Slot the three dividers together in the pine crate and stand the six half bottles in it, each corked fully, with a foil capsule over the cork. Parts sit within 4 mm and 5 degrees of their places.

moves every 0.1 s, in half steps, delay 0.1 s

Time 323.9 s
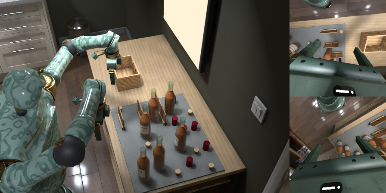C544 R450745461501600498501502600110e439687389 L457756556499600499500501600110e397733588

hold
B501504501
B504515504
B507528508
R502500510 L502504510 B509538511
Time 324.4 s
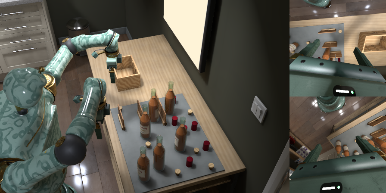C544 R451745465501600499500501600110e440687392 L457755560499600499499501600110e397733591

B509541512
B509538511
B507529509
B503516505
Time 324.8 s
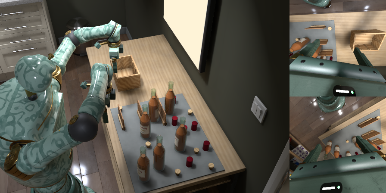C544 R455745486501600498497502600110e446687411 L458756582499600498496502600110e397733609

hold
hold
hold
hold
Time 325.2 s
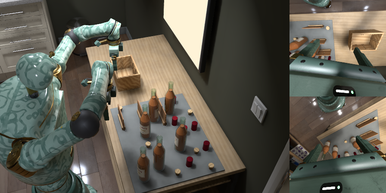C544 R455745488501600498497502600110e447687416 L457755584499600499495501600110e396733613

hold
hold
hold
hold
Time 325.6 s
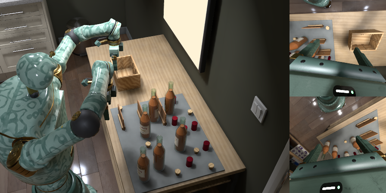C544 R455745488501600498497502600110e447687416 L457756584499600499495501600110e396733613

hold
L500514500500502500500
L504532497500504500500
L516548497500512500500
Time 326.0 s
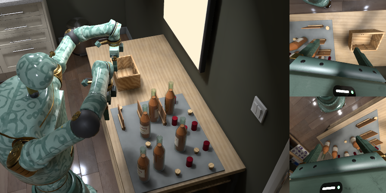C544 R455745488501600498497502600110e447687416 L458758584499600499496501600110e396733613

L530554497500522500500
L544552496500532500500
L552544497500538498500
L556536496500538498500
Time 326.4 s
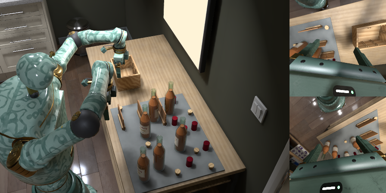C544 R455745488501600498497502600110e447687416 L465769583498600499514502599110e399736612

L560530494500538498460
L562526495500538498460
L564526495502540498460
L566524493502540500460
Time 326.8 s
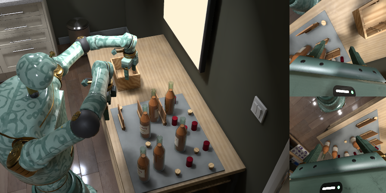C544 R455745488501600498497502600110e447687416 L477776582498600498542502591068e410742609

L567524488500538500460
L567524486500538498485
L562526485502538498500
L562526483502540498500
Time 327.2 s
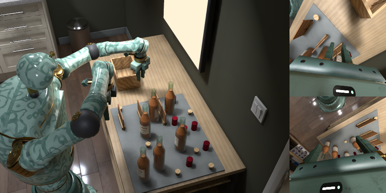C544 R455745488501600498497502600110e447687416 L491782580498600499566503575024e423748602

L562524481502540498500e554536448
L559526477502538498500
L556530472500538498500
L551534469500538498500
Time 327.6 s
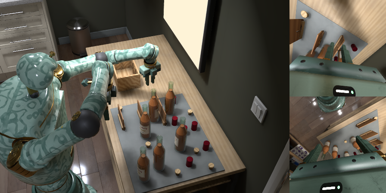C544 R455745488501600498497502600110e447687416 L503788576498600499585502553024e434755591

L547538469502534498500
L536544471502526498500
L524548475502518498500
L512540486
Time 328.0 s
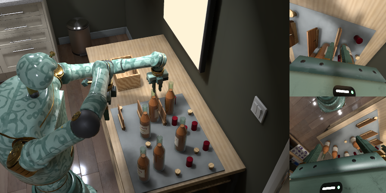C544 R455745488501600498497502600110e447687416 L511797570498600500594502533024e442760579

L503526495
L500512500
hold
hold
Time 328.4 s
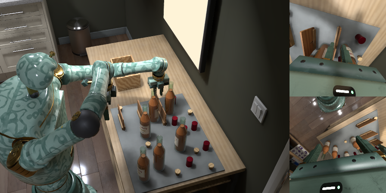C544 R455745488501600498497502600110e447687416 L512802569499600500595501531024e443764577

L500498500
L500502500
L496514499
L493528497
L495536497
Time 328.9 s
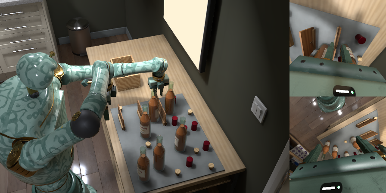C544 R455745488501600498497502600110e447687416 L512804568499600500595501531024e442764577

L498540498
L498532498
L496520499
L498508500
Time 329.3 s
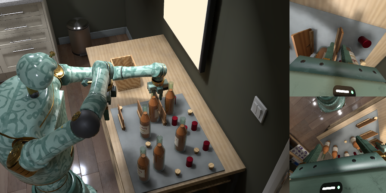C544 R455745488501600498497502600110e447687416 L512812568498600500595501531024e441768576

hold
hold
L500498498500500500476
hold
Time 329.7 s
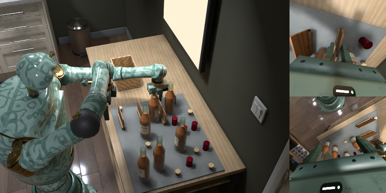C544 R455745488501600498497502600110e447687416 L511813568499600500595501531024e441769576

hold
hold
L498496500
L496482499
L496464499
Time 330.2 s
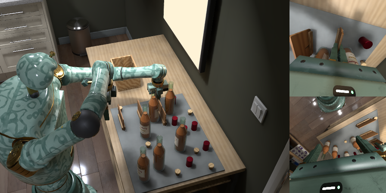C544 R455745488501600498497502600110e447687416 L512813568499600500595501531004e441769576

L498440498
L500418500
L498400502
L497390507
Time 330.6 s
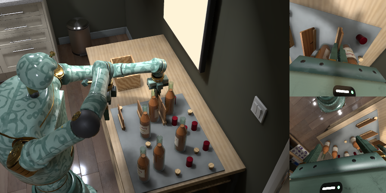C544 R455745488501600498497502600110e447687416 L511801568499600500595501531004e442764578

L495388519e507418529
L492394534e500410535
L479408556e483420542
L466428575e468436548
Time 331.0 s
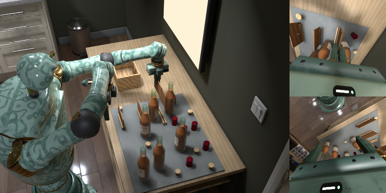C544 R455745488501600498497502600110e447687416 L511778572499600501595501531004e444748583

L454450585e456456552
L445470589e450478551
L439486590e444492550
L436496588
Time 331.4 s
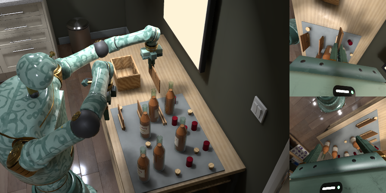C544 R455745488501600498497502600110e447687416 L501767590499600500595501531004e434738594

L432500587
L430504585
L428508588
L430510587
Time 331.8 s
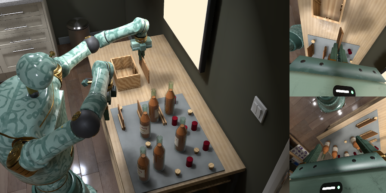C544 R455745488501600498497502600110e447687416 L487767609499600500595501531004e420738604

L430512585
L431514581
L432518585
L436524588
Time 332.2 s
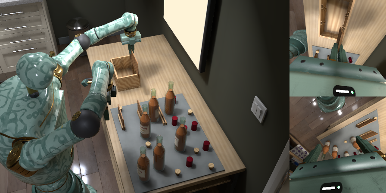C544 R455745488501600498497502600110e447687416 L472770627499600500595501531004e407738610

L444528585
L453534577
L467540557
L482544538
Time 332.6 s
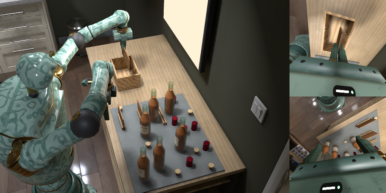C544 R455745488501600498497502600110e447687416 L460776645499600500595502531004e400738612

L493538517
L497526507
L498512500
hold
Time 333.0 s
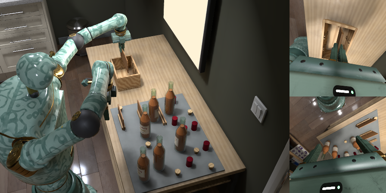C544 R455745488501600498497502600110e447687416 L458784651498600500595501531004e399740612

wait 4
L500498498
hold
hold
hold
L500500498
L501504496500502502500
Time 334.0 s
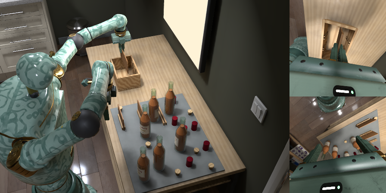C544 R455745488501600498497502600110e447687416 L458785650499600500595501531004e399740612

L501508496
L500508498
L500508500
L500506500
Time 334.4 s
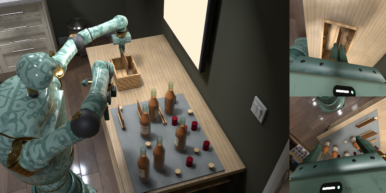C544 R455745488501600498497502600110e447687416 L458787650498600501595502530004e399740612

L500506498
L500508498
L498508498
L498508498
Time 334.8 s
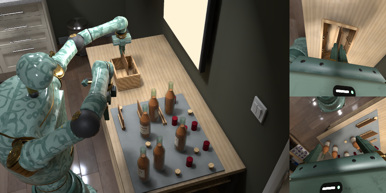C544 R455745488501600498497502600110e447687416 L458788650498600501595502530004e399741612

L500506498
hold
hold
hold
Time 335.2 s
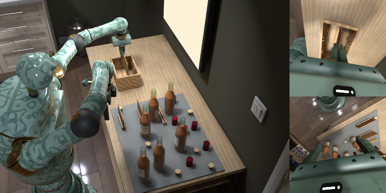C544 R455745488501600498497502600110e447687416 L458790650498600501595502531004e399741612

L500514500
L500530500
L500544498
L498554498
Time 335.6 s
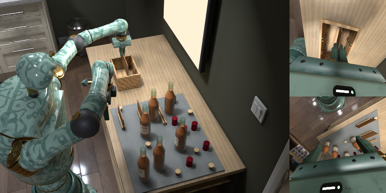C544 R455745488501600498497502600110e447687416 L458793650498600500595502530004e399742612

L498556498
L498556498
L500550498
L500544498
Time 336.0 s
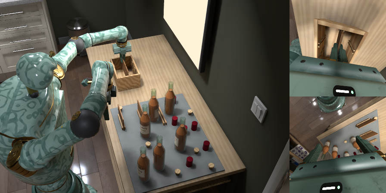C544 R455745488501600498497502600110e447687416 L458805650498600500595502531004e399745612

L500532498
L500520498502500500520
L500508498
L500502500
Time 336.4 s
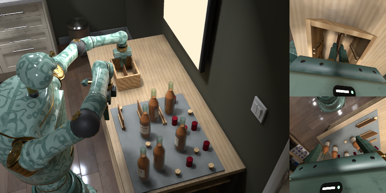C544 R455745488501600498497502600110e447687416 L458813650498600501595502531024e400748611

hold
L500496500
L500484498
L499468494
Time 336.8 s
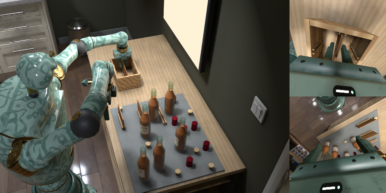C544 R455745488501600498497502600110e447687416 L458813650498600501595502531024e400748611

L504452477
L512444455
L520446431
L527454412
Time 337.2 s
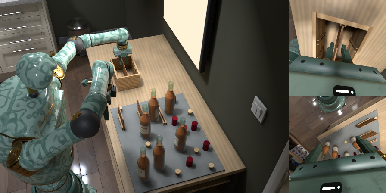C544 R455745488501600498497502600110e447687416 L460804645498600501595501531024e397744612

L529464401498500500500
L527472400
L527480398
L528484396
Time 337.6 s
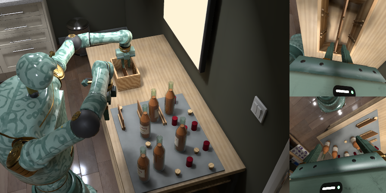C544 R455745488501600498497502600110e447687416 L465796625498600502595501531024e395741613

L529486397
L531488397
L531490397
L530492395
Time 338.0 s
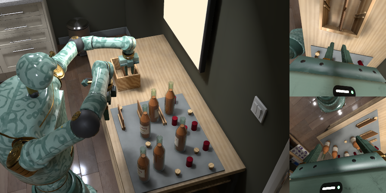C544 R455745488501600498497502600110e447687416 L472793604498600501595501531024e401745611

L530496395
L531500397
L531502397498500498500
L529506397
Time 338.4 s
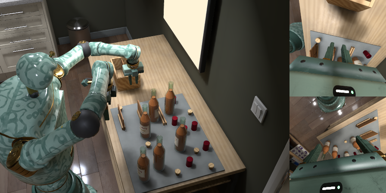C544 R455745488501600498497502600110e447687416 L478793581498600501595502531024e412749607

L526510406
L522514417
L516524438
L511532459
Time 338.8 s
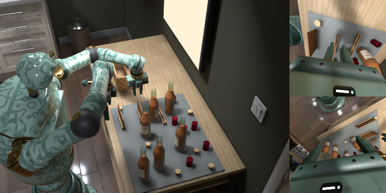C544 R455745488501600498497502600110e447687416 L484795561498600501595501531024e424753599

L505532481
L501526494
L498514500
hold
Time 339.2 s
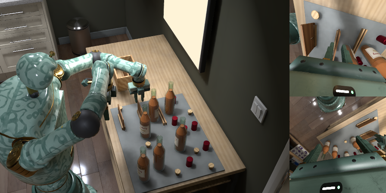C544 R455745488501600498497502600110e447687416 L486801556498600500595501531024e427757596

hold
hold
L500514500
L500530500
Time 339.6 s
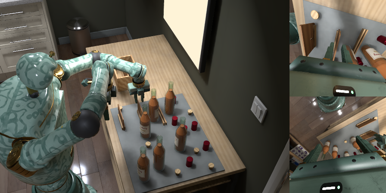C544 R455745488501600498497502600110e447687416 L486802556499600500595501531024e426758596

L498538500
L498538500
L498532498
L498522498
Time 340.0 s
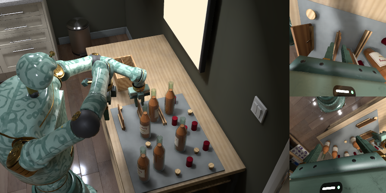C544 R455745488501600498497502600110e447687416 L486810556498600500595501531024e425761596

L500510500
hold
hold
L498498500500500500476
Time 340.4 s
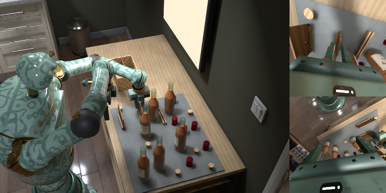C544 R455745488501600498497502600110e447687416 L486813556499600500595501531024e425763595

hold
hold
hold
L500496498
L500484498
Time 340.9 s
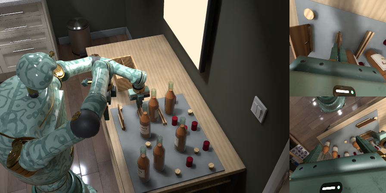C544 R455745488501600498497502600110e447687416 L486812556499600500595501531004e425763595

L498468498
L500444502
L500422502
L494406509500494500500
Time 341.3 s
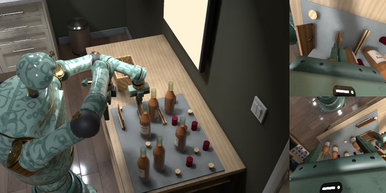C544 R455745488501600498497502600110e447687416 L486804556499600500595501531004e426759596

L485404519500484500500
L479418532500474502500
L473436543500468502500
L469454554500464502500
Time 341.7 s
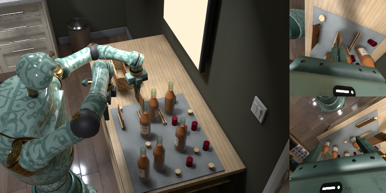C544 R455745488501600498497502600110e447687416 L483785561499600500590501544004e425748600

L466466561500464500500
L462472563500464500500
L462476563500464500500
L463480565500462502500
